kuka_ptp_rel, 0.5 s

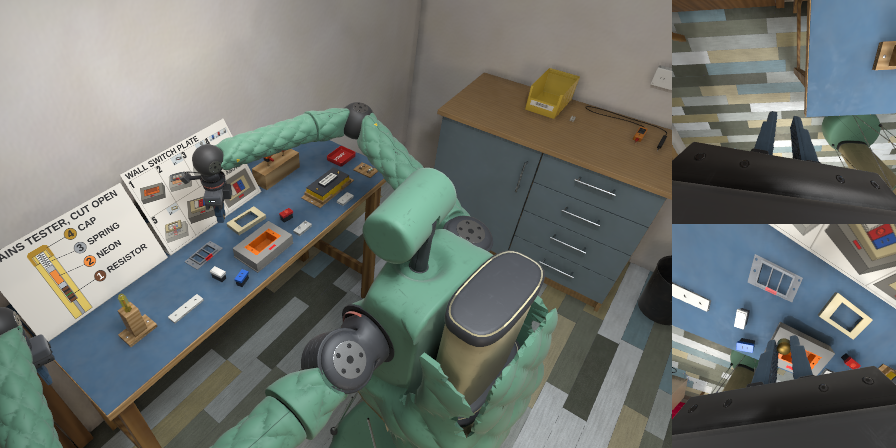R joints 102 19 -88 99 -78 94 -145, 707 110 993, 0 0 -100, 72 -69 0, 18. L joints 126 94 -107 106 92 -108 3, 553 722 983, 0 0 -100, -18 -98 0, 20. Torso joints 505. Camera -307 646 1987, 51 -52 -69, -72 -70 0

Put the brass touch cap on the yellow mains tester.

R: PTP_REL {A1 0.64, A2 -4.02, A3 0.24, A4 -2.70, A5 0.47, A6 -0.14, A7 -0.98}
R: GRIP(12.4)
L: PTP_REL {A1 -0.05, A2 0.10, A3 0.00, A4 -0.03, A5 -0.08, A6 0.04, A7 -0.13}
SET_torso({t1 0.8})
